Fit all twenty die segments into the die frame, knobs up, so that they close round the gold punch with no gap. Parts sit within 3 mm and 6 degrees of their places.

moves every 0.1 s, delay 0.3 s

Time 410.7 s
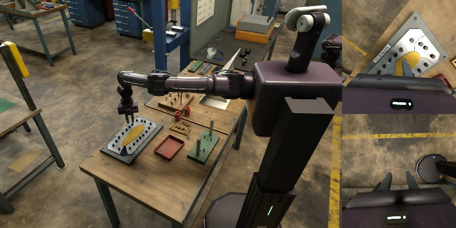C540 R718693531518598492457500410040e734603472 L437722499500600500598500522017e483626445

L543499498500482499500e502498484
L543499496500482499500
L543498496500482500500
L543498496500482500505
L544498496500482500500
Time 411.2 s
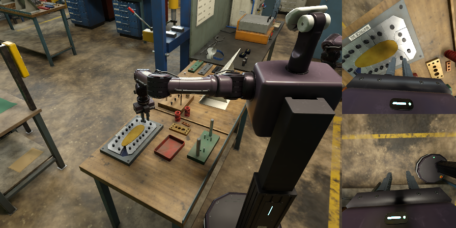C540 R718693531517598492457500410040e734603472 L461721498500600500585500553017e485622434

L545498497500482499504e501503495
L545497498500482499500
L545497499500482500506
L544498500500482500500
L543500501500482500500
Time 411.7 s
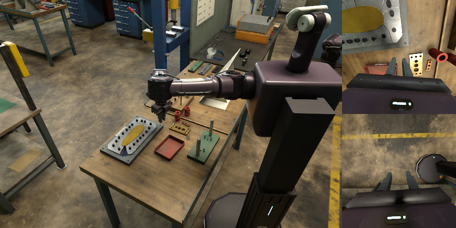C540 R718693531517598492457500410040e734603472 L486720497500600500561500579021e486622429

L542500504500482500503
L541500507500482499505
L540500510500482499500
L539499512500482500500
L538499514500482500500
